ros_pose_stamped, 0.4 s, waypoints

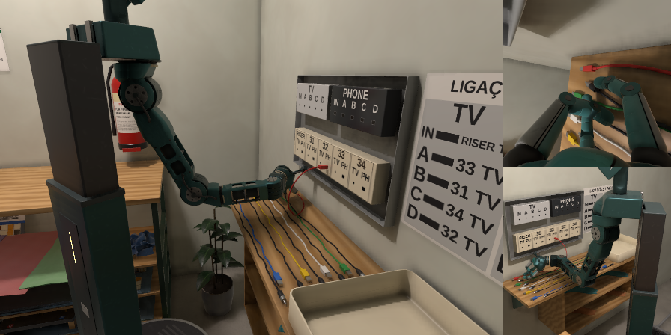R 582 -217 45, 77 27 -58, -54 -19 -82, 32, tips 0 30 107, 19 11 153, -19 11 152. Base. Camera -421 -826 493, 75 60 -30, 63 -78 1
pose: {position: {x: 0.5816, y: -0.2175, z: 0.0451}, orientation: {x: -0.724, y: 0.514, z: -0.269, w: 0.374}}
gripper: {position: 0.0316}
thumb: {thumb_x: 0.0000, thumb_y: 0.0295, thumb_z: 0.1066}
index: {index_x: 0.0185, index_y: 0.0107, index_z: 0.1526}
middle: {middle_x: -0.0185, middle_y: 0.0107, middle_z: 0.1520}
base: {forward: 0.0000, left: 0.0000, turn_left: 0.000}

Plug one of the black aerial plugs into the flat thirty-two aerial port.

pose: {position: {x: 0.5811, y: -0.2175, z: 0.0479}, orientation: {x: -0.711, y: 0.523, z: -0.265, w: 0.387}}
gripper: {position: 0.0314}
thumb: {thumb_x: 0.0000, thumb_y: 0.0294, thumb_z: 0.1067}
index: {index_x: 0.0187, index_y: 0.0106, index_z: 0.1526}
middle: {middle_x: -0.0187, middle_y: 0.0112, middle_z: 0.1521}
base: {forward: -0.0001, left: 0.0000, turn_left: 0.000}
